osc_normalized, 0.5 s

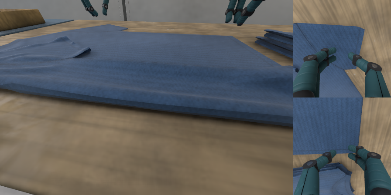R 597 -75 60, -1 0 -100, 98 22 -1, 29, tips 0 -24 146, 12 23 147, -12 23 147. L 597 415 62, -1 -1 -100, 94 -33 0, 29, tips 0 23 145, 12 -22 147, -12 -23 147. Base. Head 22 45. Camera 171 31 94, 66 27 -71, 37 -93 0

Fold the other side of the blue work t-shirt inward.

[0.168, 0.028, -0.152, 0.000, 0.000, 0.000, 0.54, 0.000, 0.000, 0.000, 0.000, 0.000, 0.000, 0.000, 0.000, 0.000, 0.228, 0.070, -0.158, 0.000, 0.000, 0.000, 0.54, 0.000, 0.000, 0.000, 0.000, 0.000, 0.000, 0.000, 0.000, 0.000, 0.000, 0.000, 0.000, 0.000, 0.000]
